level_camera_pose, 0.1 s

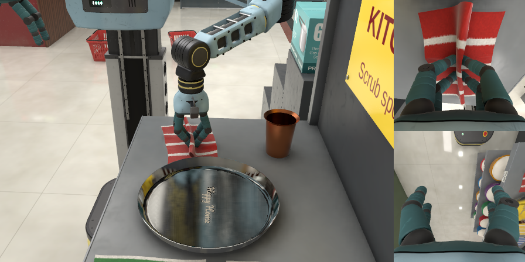R -421 248 870, 0 100 0, 100 0 -6, 112, tips 19 -66 131, 19 66 131, -19 66 131, -19 -66 131. L -14 490 819, 0 100 0, -100 0 -10, 0, tips 19 4 131, 19 -10 131, -19 -9 132, -19 7 132. Camera 507, 0 50 87, 100 0 0
R395562468500600500600500494112t500500500i500500500m500500500r500500500 L497622455500600500400500490000t500500500i500500500m500500500r500500500

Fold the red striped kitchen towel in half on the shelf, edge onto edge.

L497620455t500467475i500545460m500545458r500455457
